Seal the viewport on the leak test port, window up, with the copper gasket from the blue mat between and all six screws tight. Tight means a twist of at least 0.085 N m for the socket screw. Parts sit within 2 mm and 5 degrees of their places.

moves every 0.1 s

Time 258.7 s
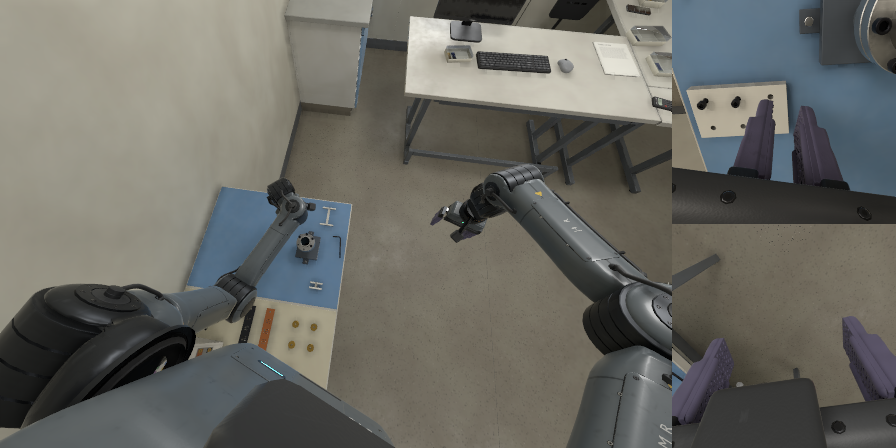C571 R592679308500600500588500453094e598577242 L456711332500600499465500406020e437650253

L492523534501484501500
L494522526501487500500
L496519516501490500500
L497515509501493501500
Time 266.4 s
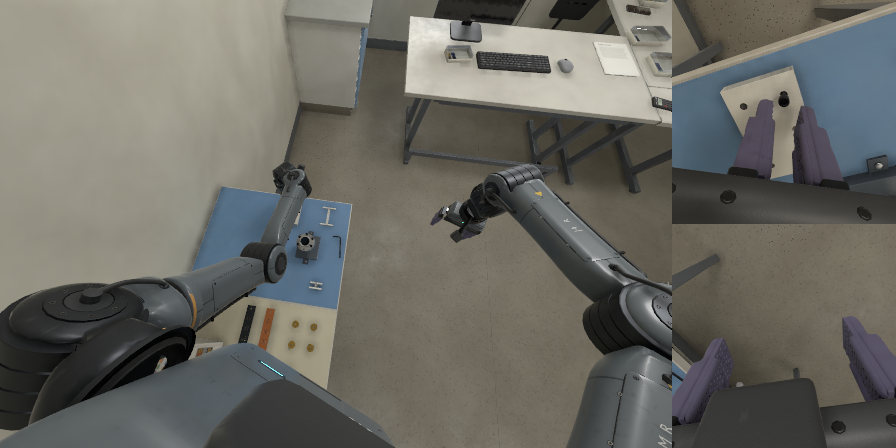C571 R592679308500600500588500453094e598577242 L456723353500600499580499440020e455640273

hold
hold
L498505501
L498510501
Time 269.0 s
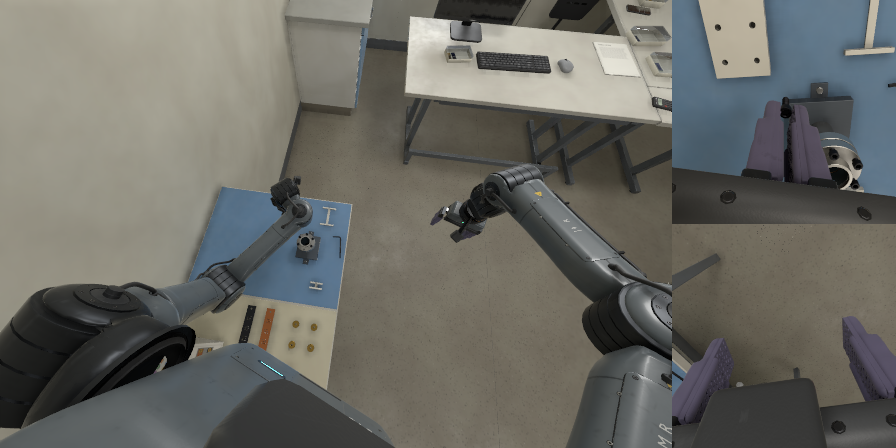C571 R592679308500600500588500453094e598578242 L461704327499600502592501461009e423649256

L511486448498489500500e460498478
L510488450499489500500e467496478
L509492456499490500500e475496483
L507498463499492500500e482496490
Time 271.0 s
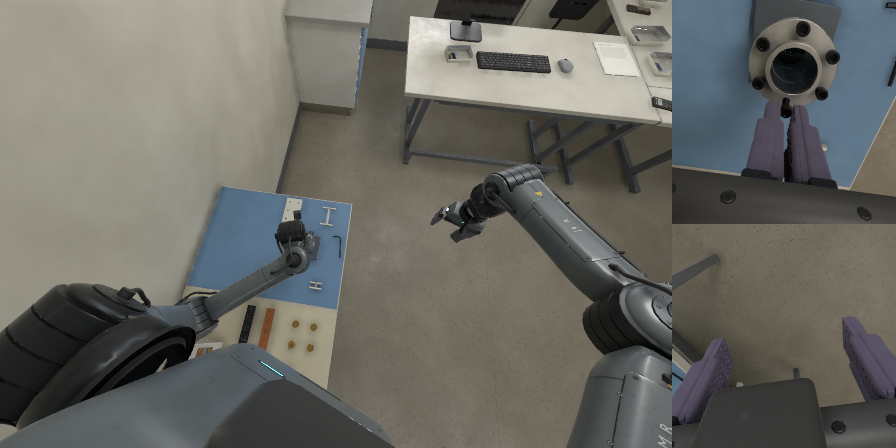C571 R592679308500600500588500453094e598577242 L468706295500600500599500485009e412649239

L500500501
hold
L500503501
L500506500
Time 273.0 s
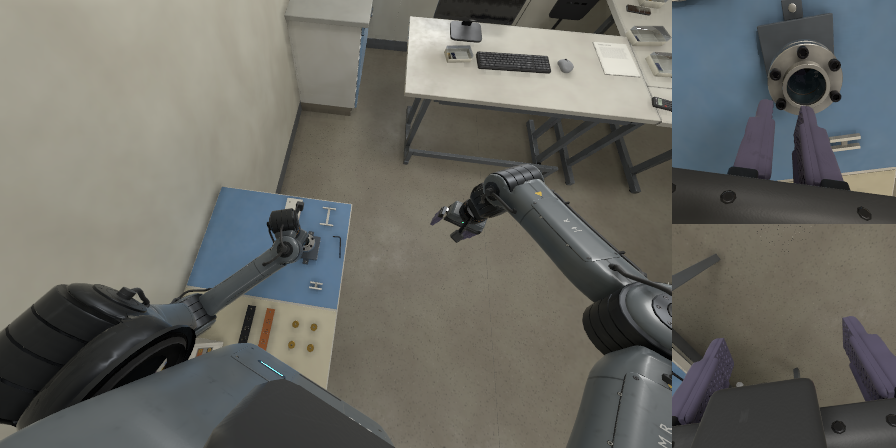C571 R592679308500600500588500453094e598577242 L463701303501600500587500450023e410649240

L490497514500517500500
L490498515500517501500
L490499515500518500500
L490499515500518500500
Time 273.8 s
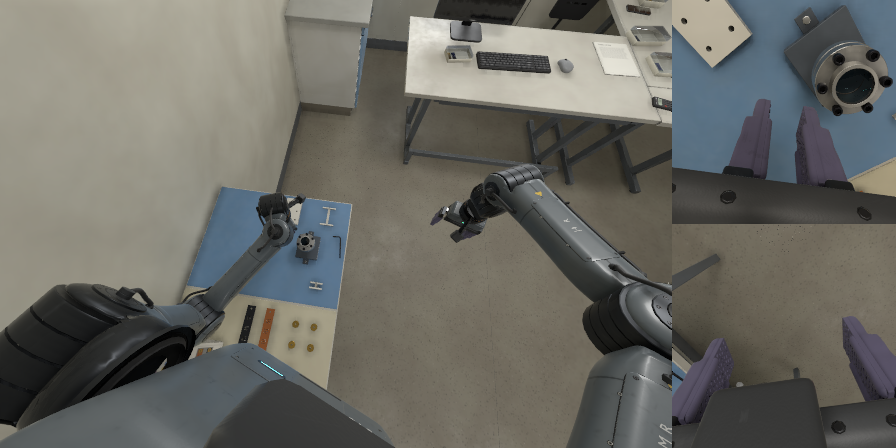C571 R592679308500600500588500453094e598577242 L455700313500600500556500417024e415650239

hold
hold
B498504505
B492514519
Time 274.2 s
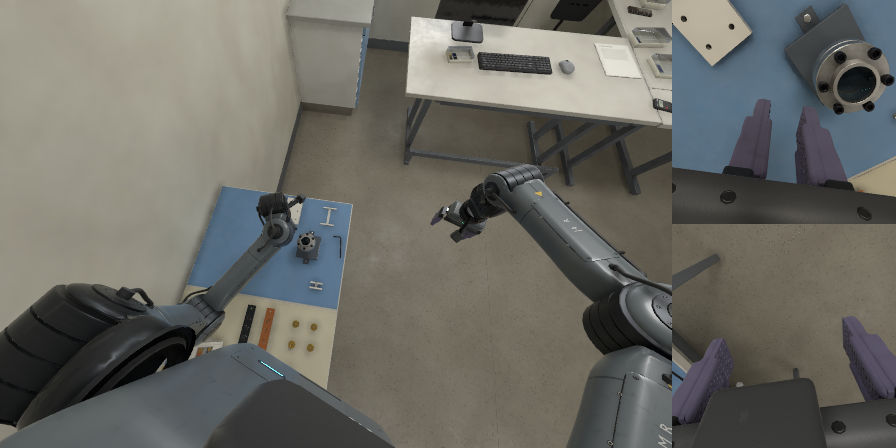C571 R592679309500600500589500454094e598577242 L455700313500600500557500418024e415650239

B484527537
B478536548
B478536549
B482529540
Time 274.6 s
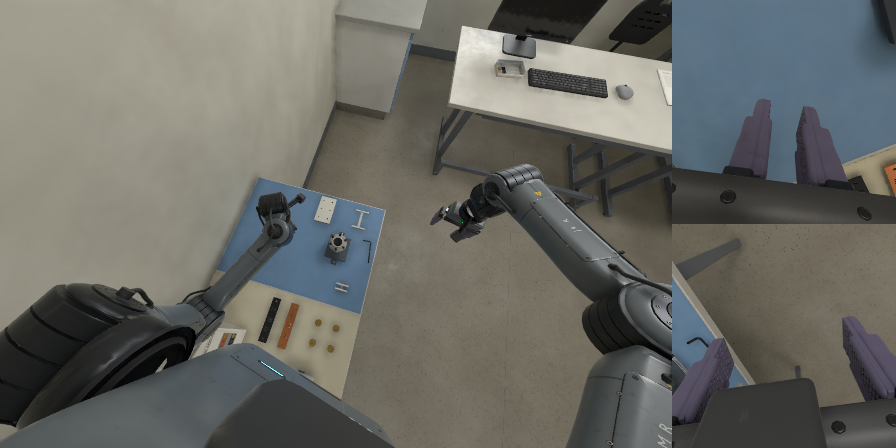C571 R590680308500600500589500454094e600578240 L453700312500600500557500418024e417650239

B490516522
hold
hold
hold
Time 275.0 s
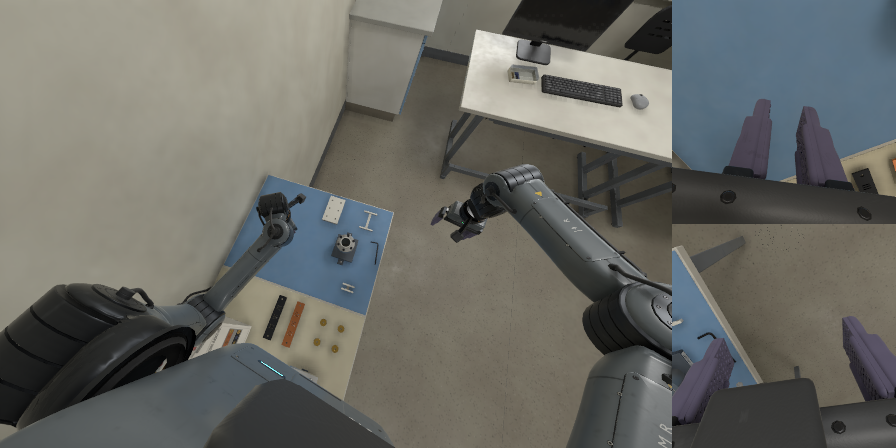C571 R590679308500600500587500451094e594577242 L454700316500600500555500416024e411650243

hold
hold
hold
hold
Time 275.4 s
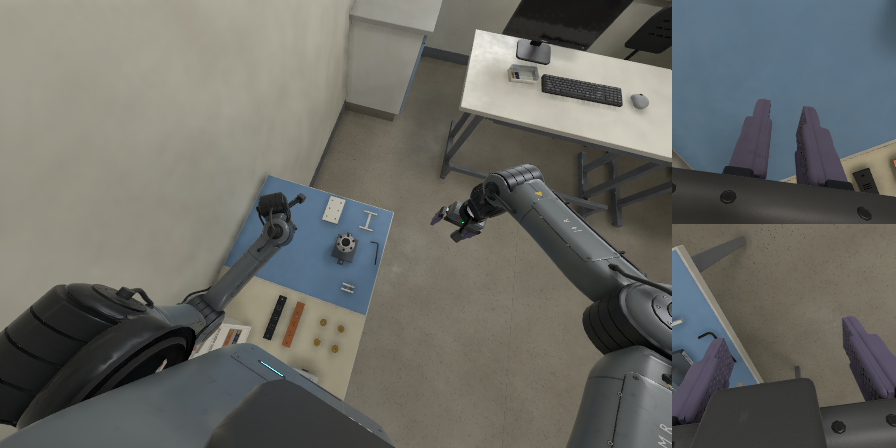C571 R590679308500600500587500452094e594577242 L453700316500600500555500416024e411650243

hold
R493506498500499500460
R486512496500498500460
R477517494500497500460
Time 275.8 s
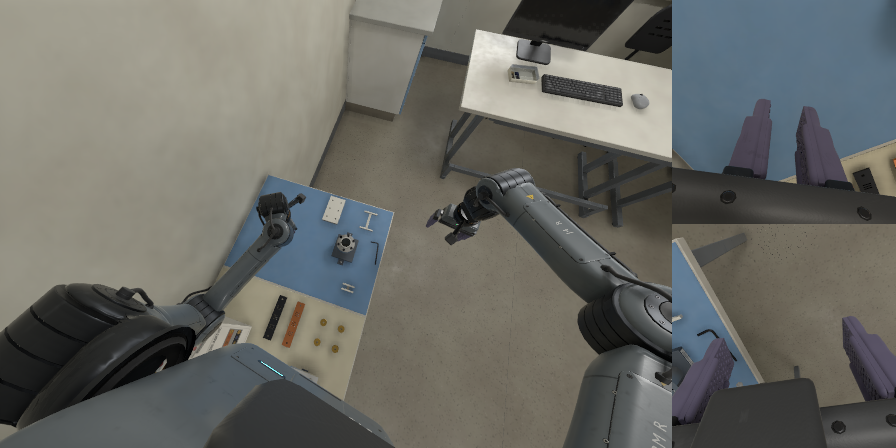C571 R587681307500600500588500453094e594579242 L453700316500600500555500416024e411650243

R470521493500496500500
R464524492500494500500
R459526490500494500460
R456528489500494500464
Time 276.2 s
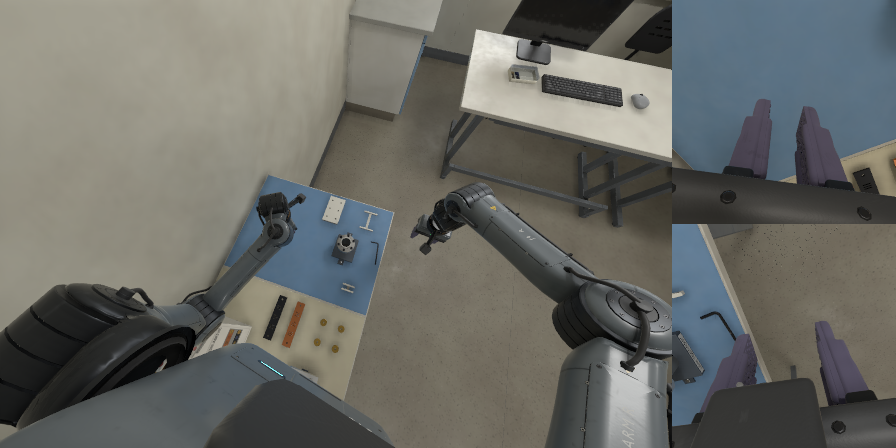C571 R569693303500600500592500461044e591585244 L453700316500600500555500416024e411650243

R456528489500494500500e485516507
R457529490500494500500e482516508
R458530490500494500500e480519507
R460533490500494500500e477521507
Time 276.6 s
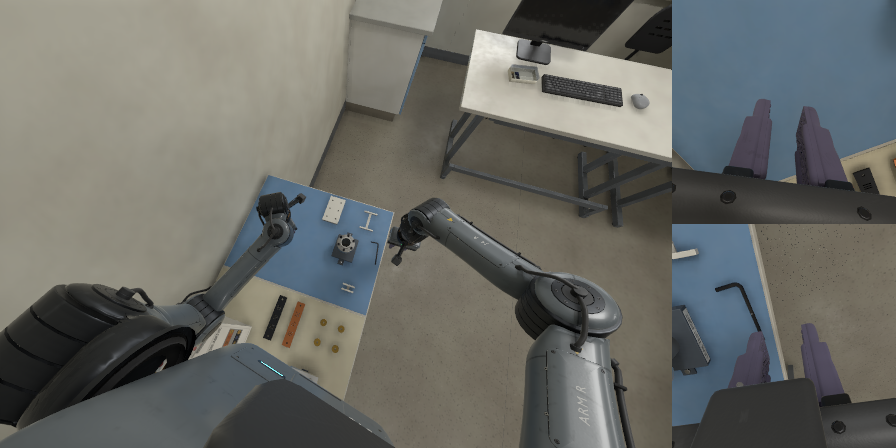C571 R550706299500600500595500470030e583594247 L453700316500600500555500416024e411650243

R465534491500494500500
R473533494500494500500
R482531496501495500500
R491525497501497500500
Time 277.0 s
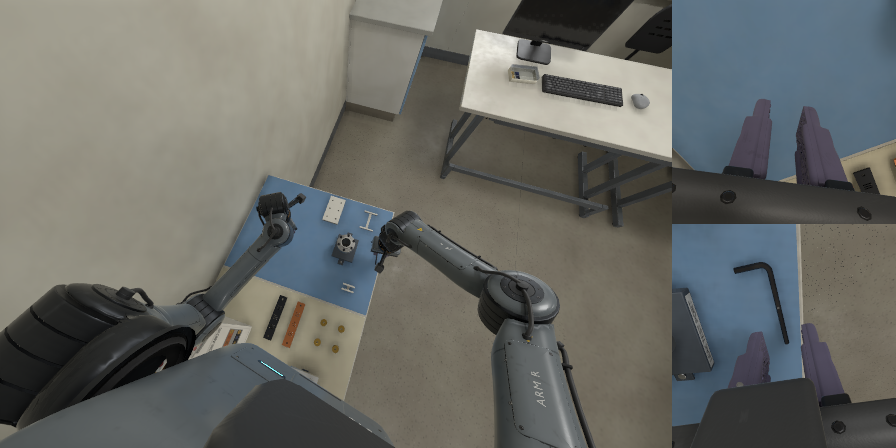C571 R539721297500600500597500477030e572603249 L453700316500600500555500416024e411650243

R496518499500498500500
R499509501
R499503500
hold
hold
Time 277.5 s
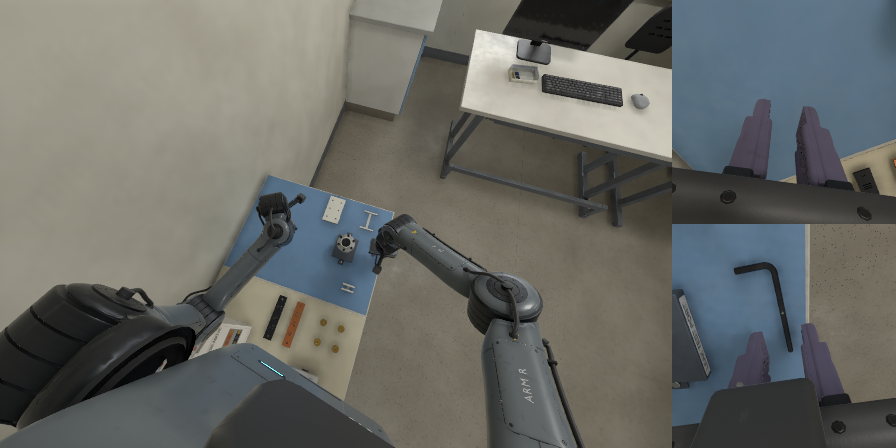C571 R539724296500600500598500479030e569607249 L453700316500600500555500416024e411650243

hold
hold
R501507503500500500488
R501514505
R500517503
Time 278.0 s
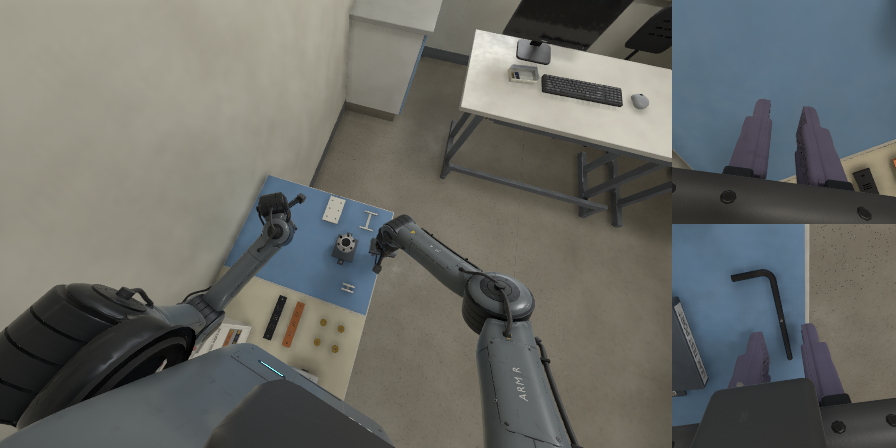C571 R539727298500600500598499478028e566609249 L453700316500600500555500416024e411650243

R500516501
R501513501
R500510501
hold
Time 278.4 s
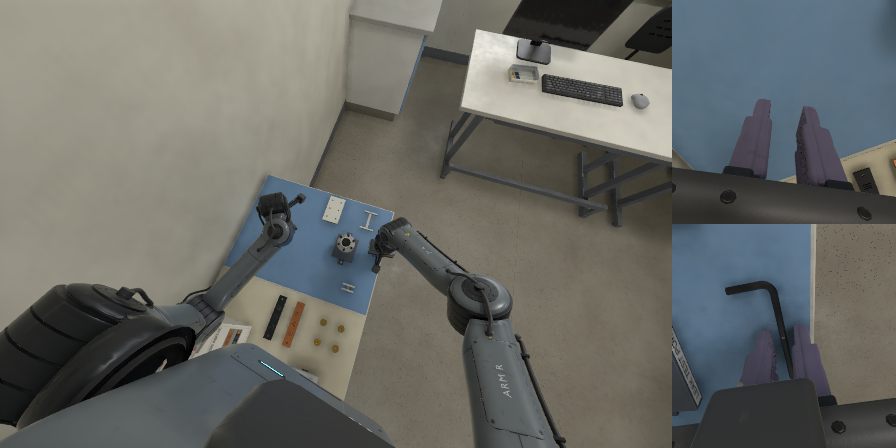C571 R539733298500600500598500478018e561612249 L453700316500600500555500416024e411650243

R500502499
hold
R500500500500500500482
hold
hold
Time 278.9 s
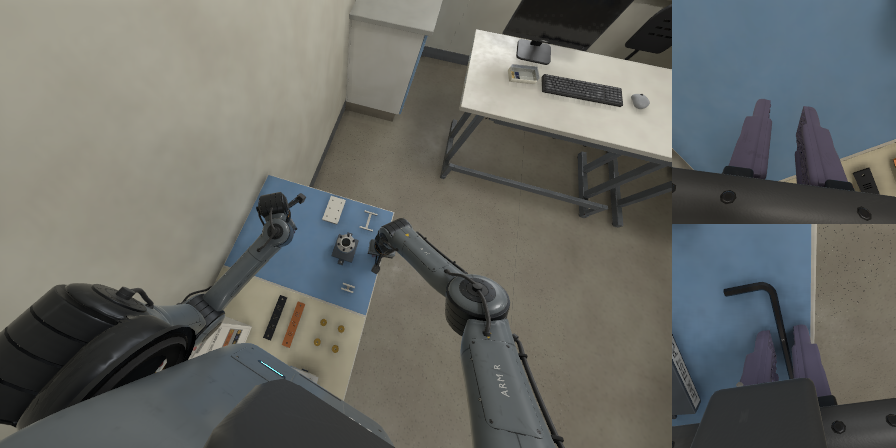C571 R539734298500600500598500478018e561613249 L453700316500600500555500416024e411650243

hold
hold
hold
R500499500
R500492500500498500500
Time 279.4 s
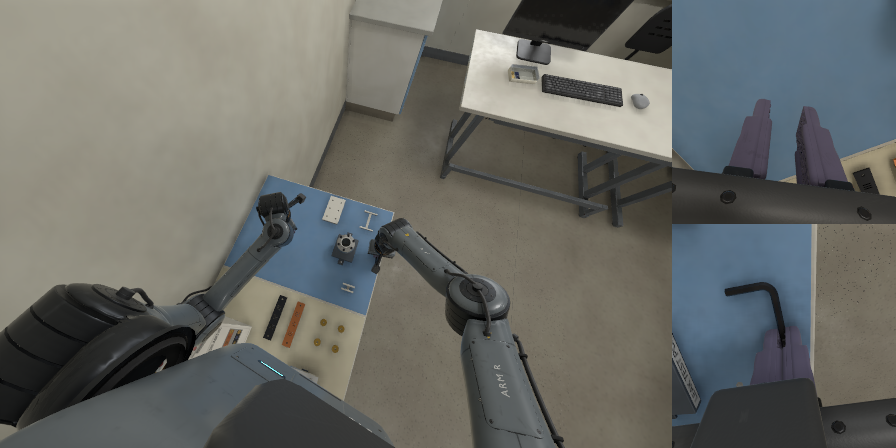C571 R539734298500600500598500479005e561613249 L453700316500600500555500416024e411650243

R500484499500496500500e514486504
R499476498500491500500e519479504
R496470495500487500500e522476503
R493467492500484500500e521474504
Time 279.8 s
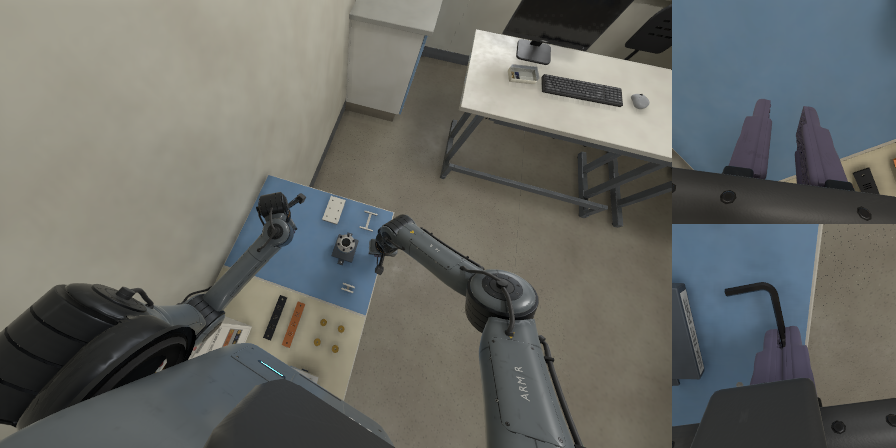C571 R538725297500600500599500489005e569605250 L453700316500600500555500416024e411650243

R491467489499483500500
R490468487499482500500
R489469485500482500500
R487472483500483501500
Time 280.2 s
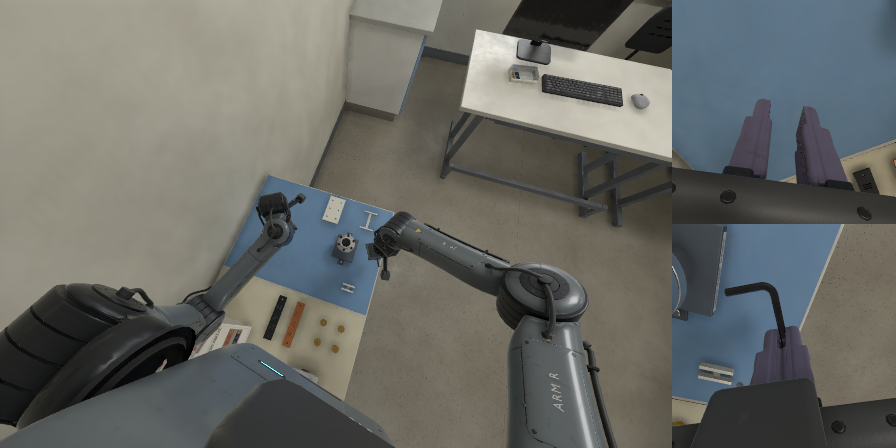C571 R534709291500600501598499519005e576594251 L453700316500600500555500416024e411650243

R486475482499484500500e507480503
R487481483499487500500e502484504
R489488486499490500500
R494494492500494500500
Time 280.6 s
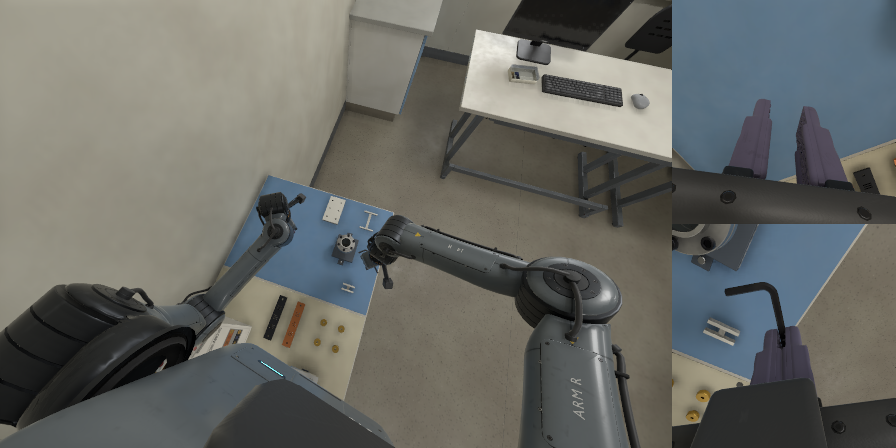C571 R529701285500600500593500537005e578587252 L453700316500600500555500416024e411650243

R498498498
hold
hold
hold
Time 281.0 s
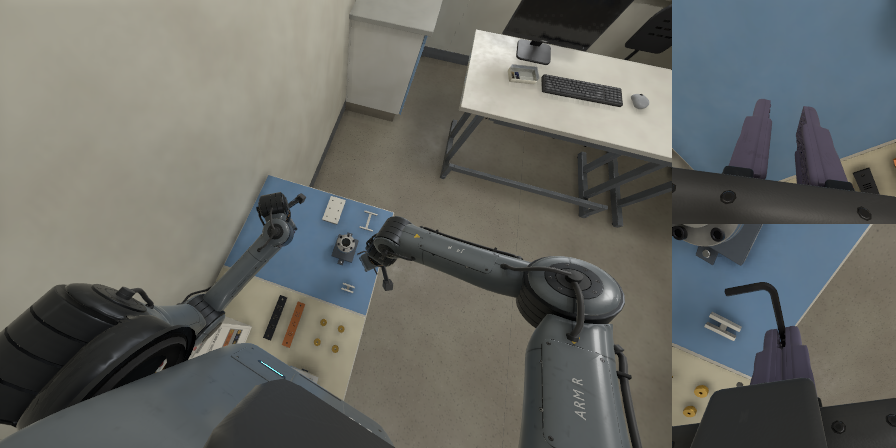C571 R528700284500600500592500540005e579587252 L453700316500600500555500416024e411650243

R500495500e500495500 L500495500e500496500
R500488500e500487500 L500487500e500488500
R500480501e500480500 L500480500e499481501
R500475500e501477500 L500476500e497478502
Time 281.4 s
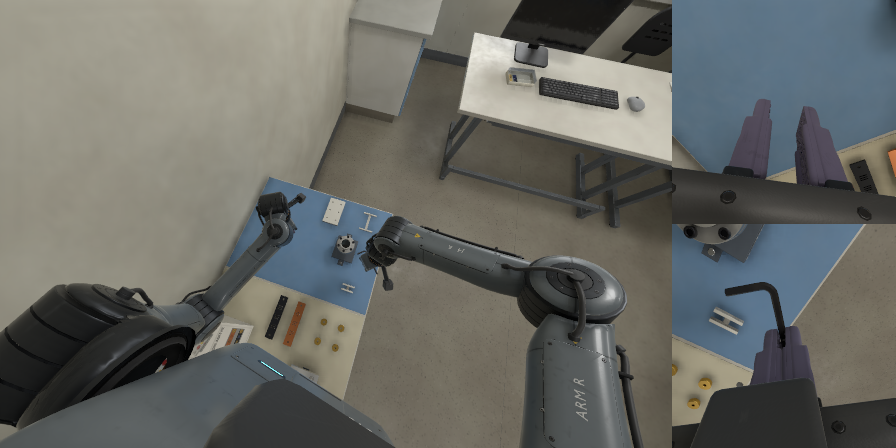C571 R529698282500600500591500542005e581586252 L454698313500600500557500418024e413649239

R500475500e501477500 L500475500e497478502
R500477500e500478500 L500477500e498479501
R500479500e500480500 L500479500e500480500
R500481500e500481500 L500480500e501480500
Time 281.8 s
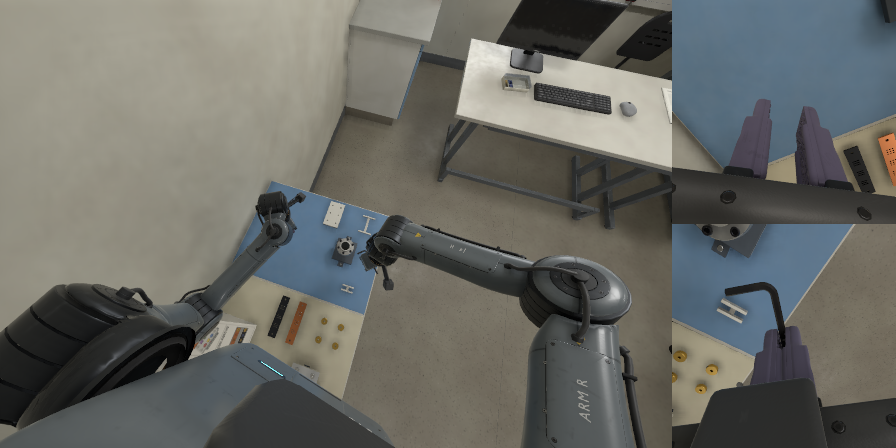C571 R532694282500600500591500541005e584583252 L457694313500600500556500417024e415647240

R500485499e498483500 L500485500e504480498
R500492499e498489500 L500493501e506487497
hold
L500500499
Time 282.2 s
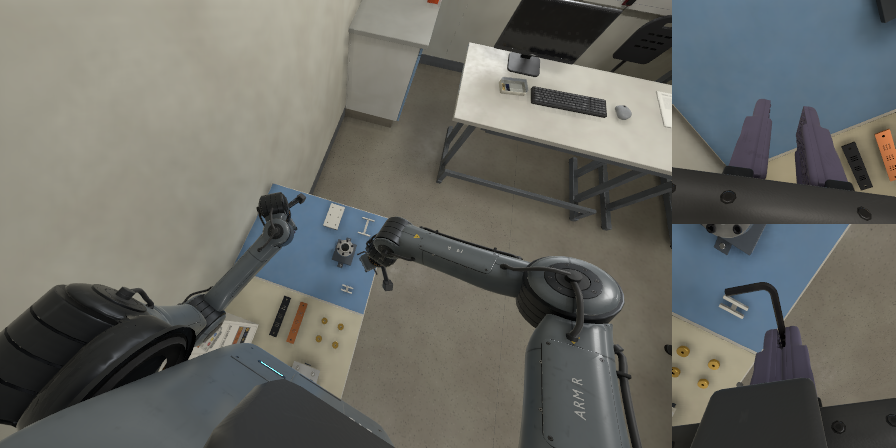C571 R530699283500600500591500541005e581586252 L455700314500600500556500417024e414649241

hold
R500499501
hold
R497502501506500503500
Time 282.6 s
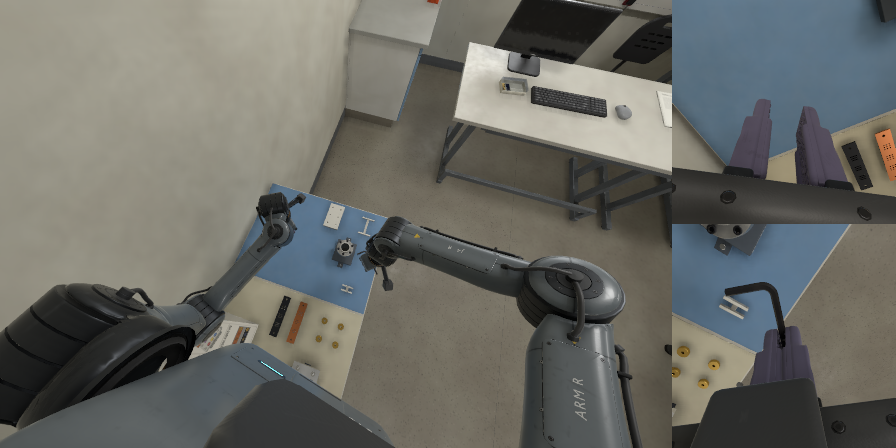C571 R530699283500600500591500541005e581586252 L455699314500600500556500417024e414649241

R494505502513500506500
R494507500516500507500
R493506501517500508500
R493506502517500508500
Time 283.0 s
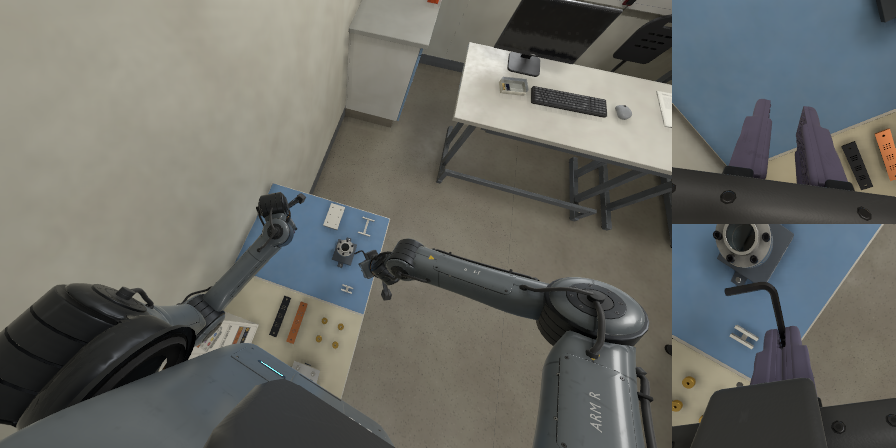C571 R527702284490597522591500541005e590590245 L455699314500600500556500417024e414649241

R493506501517500508500
R492505501518500509500e522523466
R493505501518500509500e521531459
R494505501518500508500e516533457 L506499496
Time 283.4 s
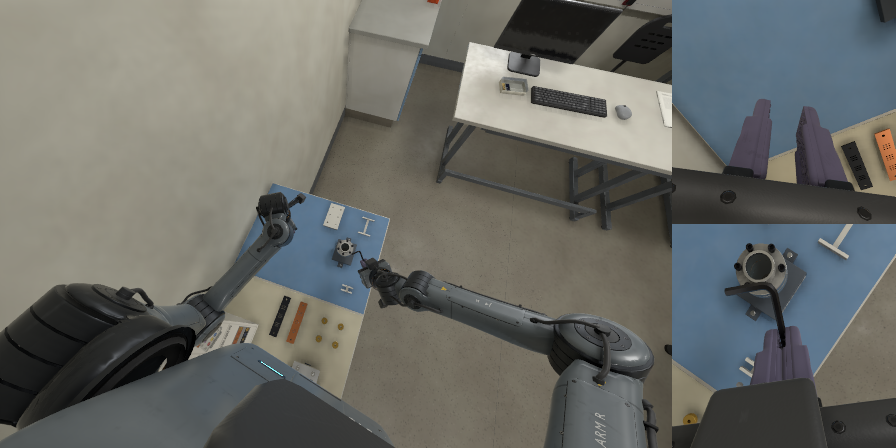C571 R524704284479587545591501541005e599599231 L455699314500600500556500417024e414649241

R494504501518500508500e509534458 L513498493500501500500
R495504501518500508500e503532462 L521497489500502500500
R495504501518500508500e497531467 L528496485500503500500
R494503501518500508500e492531470 L535494481500503500500
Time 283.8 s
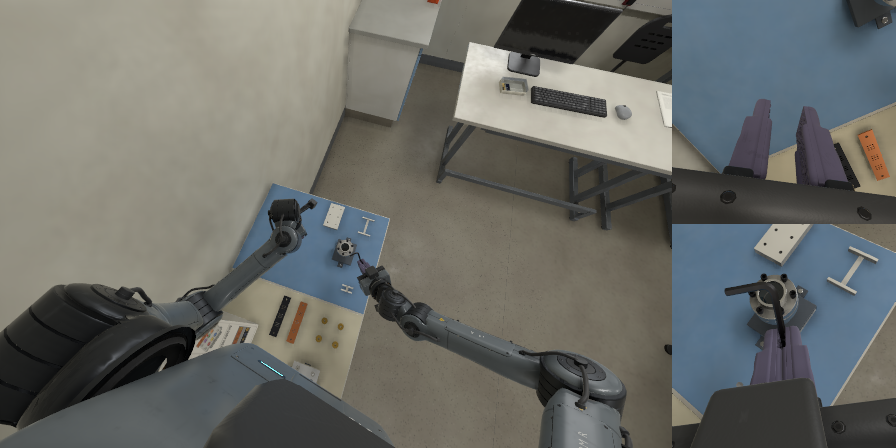C571 R521706285469567568591501541005e601613216 L466698308500600500553500415024e412649243

R494503500518501507500 L540493479500503500500
R494503499518501507500 L542493477500504500500
R493503499518500508500 L544493476500504500500
R494502499518500508500 L544493476500504499500
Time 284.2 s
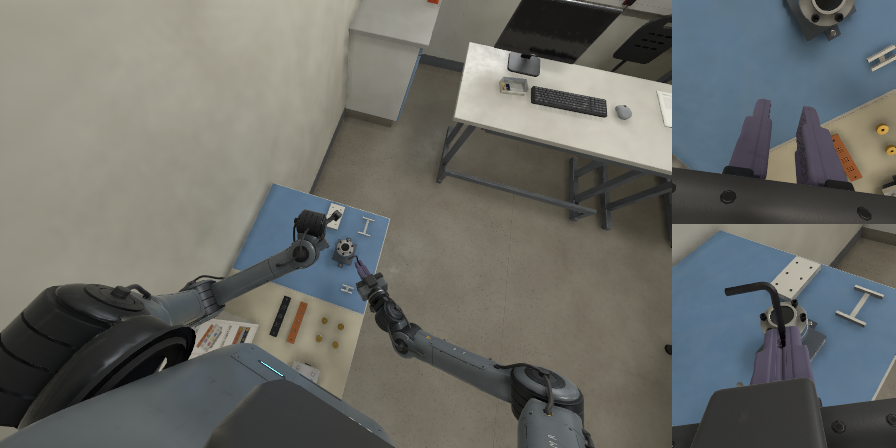C571 R518708285463542583591500541005e595624207 L484695298499600501548501412024e413648250

R493501499518500508500 L545493476499504499500
R493501498517500508500 L544494476499503500500
R493501497517500507500 L542495477500503500500
R492500497517500507500 L538497480500503499500
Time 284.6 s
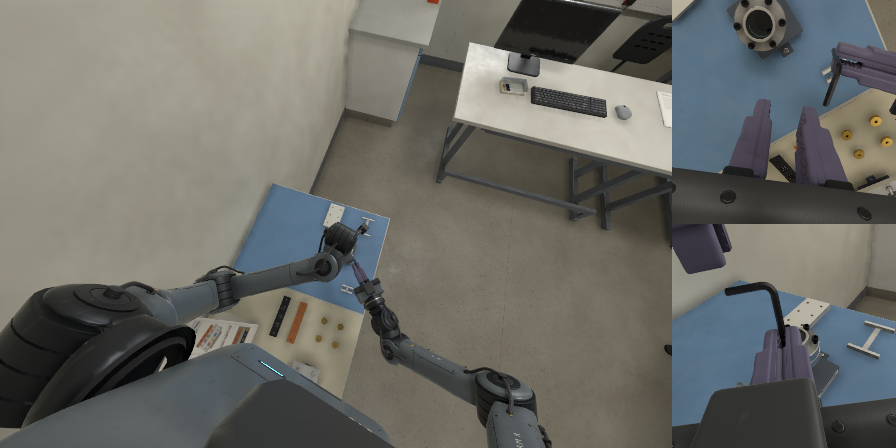C571 R515708284459515590591500541005e583635202 L503692288500600500544501410024e423648257

R492499496517500508500 L532498483500503499500
R494499497511500505500 L525498487
R498500498504501502500 L518498490499502500500
L511499494
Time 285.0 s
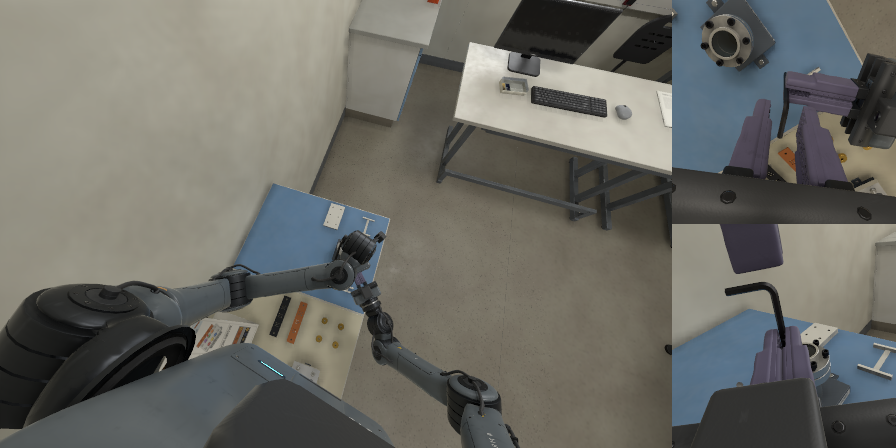C571 R514708283459500591591500541005e571642199 L513692283500600500541500409024e432648258

R500500500
hold
hold
hold
hold
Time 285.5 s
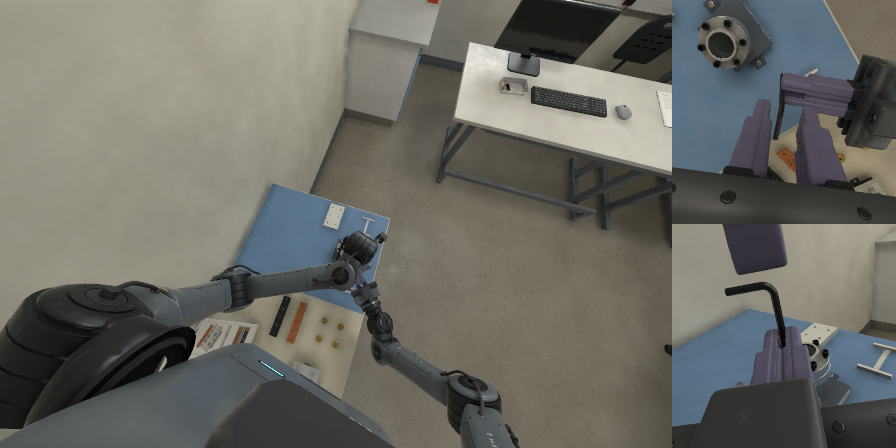C571 R513708283459500591591500541005e571642199 L514692282500600500541500409024e432649258

L500506502
L500512502501500500500
L500515501
R500500500 L500514500
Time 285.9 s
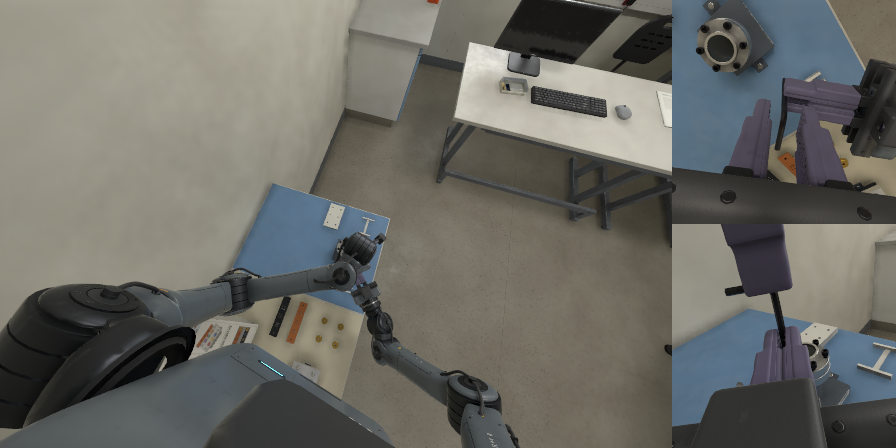C571 R513708283459500591591500541005e571642199 L514696283500600500541500409024e433649255

L501511500
L500508501
L500504500
L500501500
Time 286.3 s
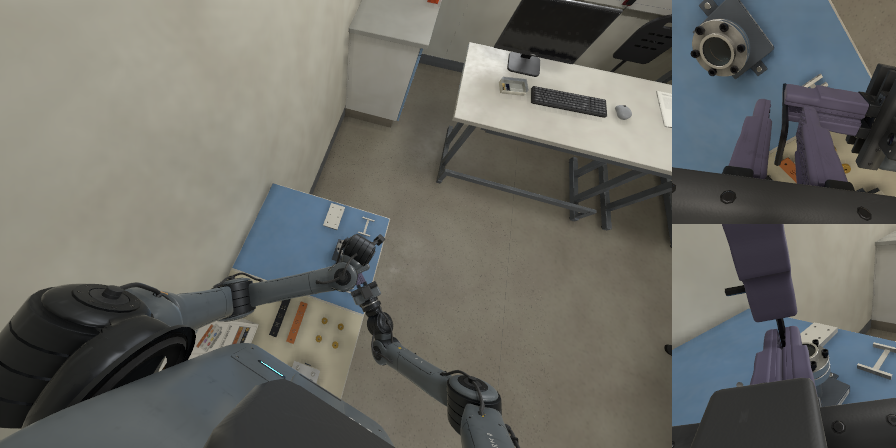C571 R513708283459500591591500541005e571642199 L514700283500600500541500409024e434649253

hold
L500500500500500500476
hold
hold
hold
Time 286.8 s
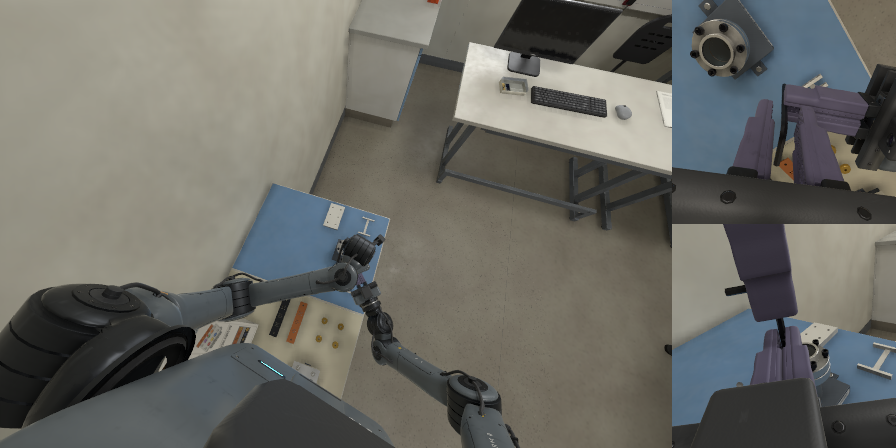C571 R513708283459500591591500541005e571642199 L514700283500600500541500409013e434649253

hold
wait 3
R500500500500500500519
hold
hold
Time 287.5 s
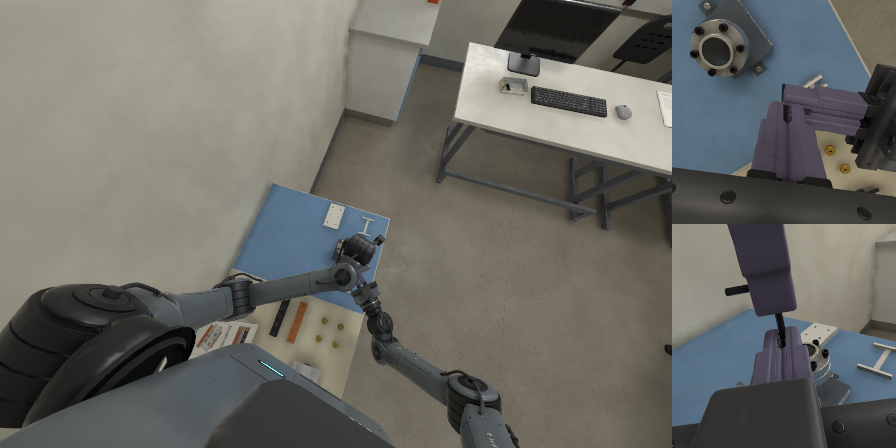C571 R513708283459500591591500541005e570642199 L514700283500600500541500409004e434649252

hold
hold
hold
R502500497
R505500490
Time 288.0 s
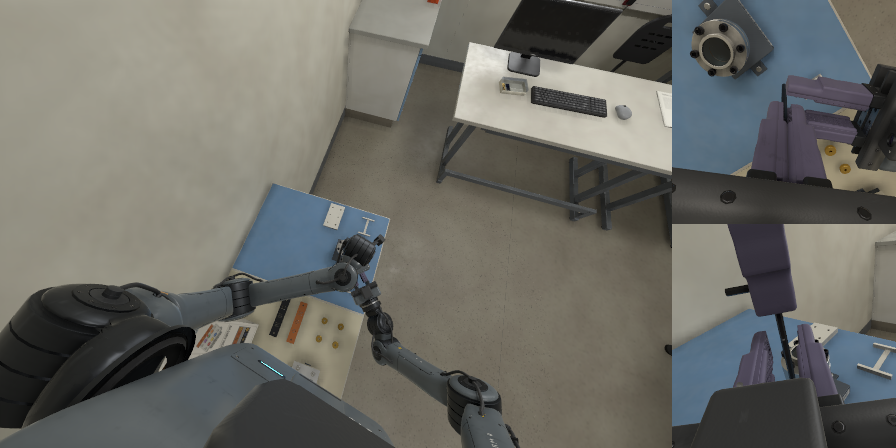C571 R514707283459500591591500541024e571642198 L514700283500600500541500409004e434649253

R507500484e508498495
R508500480e509498492
R509500480e509498485 L498500506500498500500
R509500479e509498482 L494501515500496500500
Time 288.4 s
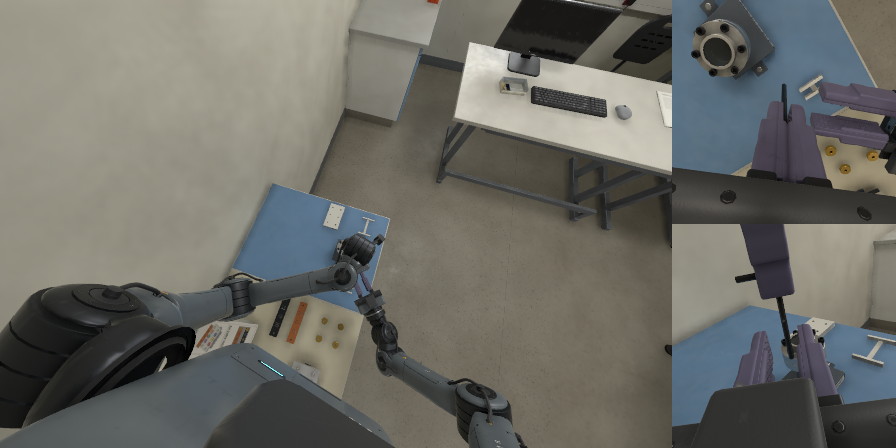C571 R517707276459500591591500541024e575641194 L514700283500600500541500409004e434649253

R507500485 L490502525500493500500
R503500494 L487502535500491500500
L485502540500490500500
L485502540500490500500
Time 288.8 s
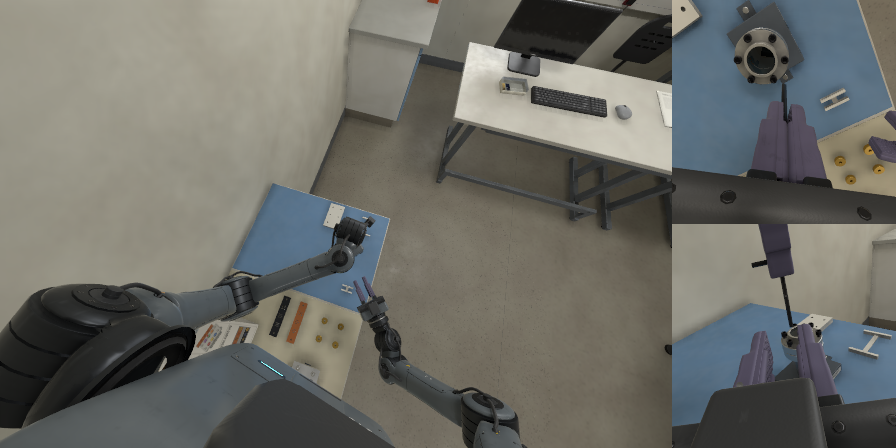C571 R519707271459500591591500541024e576641191 L508701298500600500553500415004e435649253

L487502534501491500500
L490501527501493500500
L493500517500495500500
L497500508
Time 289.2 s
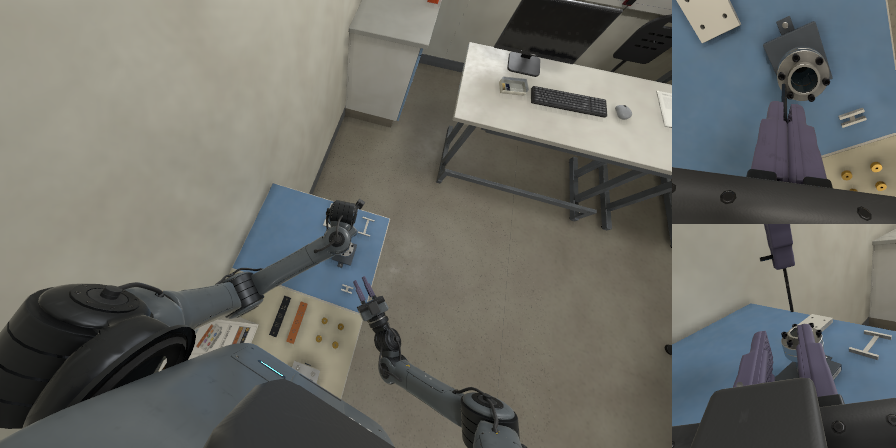C571 R519707271459500591591500541024e576641191 L503701310500600500562500422004e438649255

hold
hold
hold
L501507499
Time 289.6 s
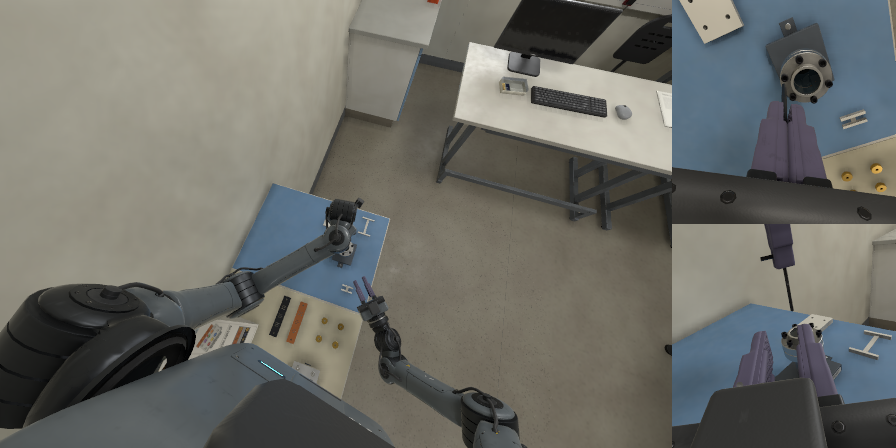C571 R519707271459500591591500541024e576641191 L503702310500600500562500422004e438649255

L501514498
R501500499 L501514499
L500512501
L499510501
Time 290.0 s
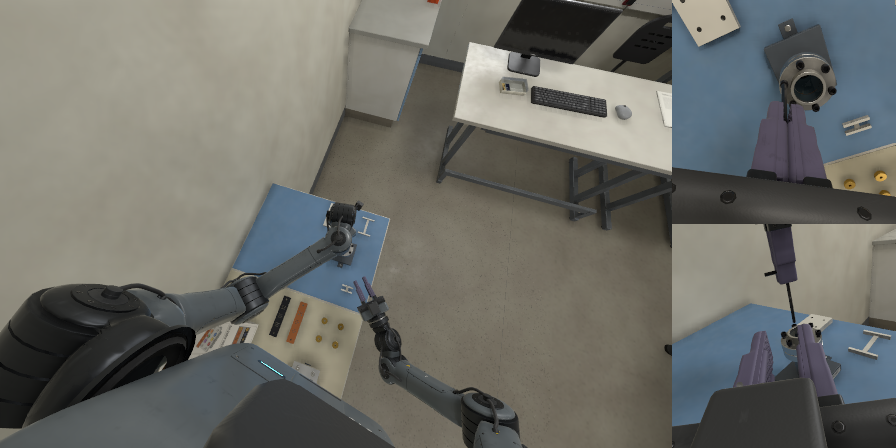C571 R519707270459500591591500541024e576641191 L503708310500600500562500422004e441649252

L500508499
L500504500
hold
hold
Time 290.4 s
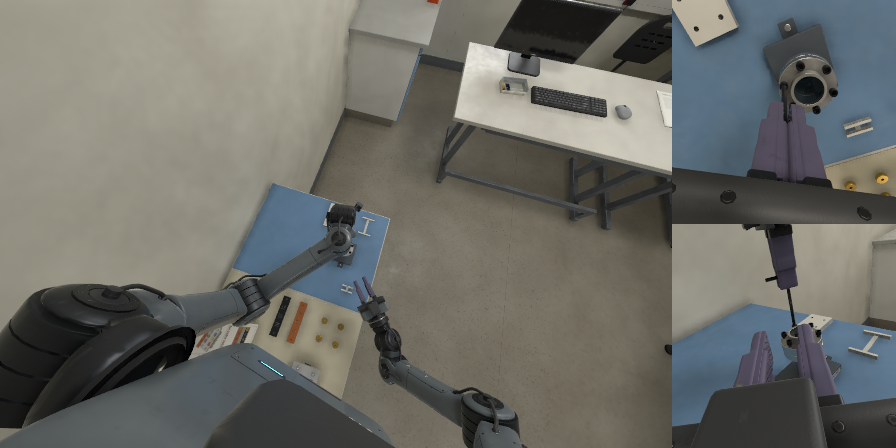C571 R519707270459500591591500541024e576641191 L503709310500600500562500422004e442649251

L500501500501523500500
L500501500501546500500
L499500500500554500500
L499500501500555500500
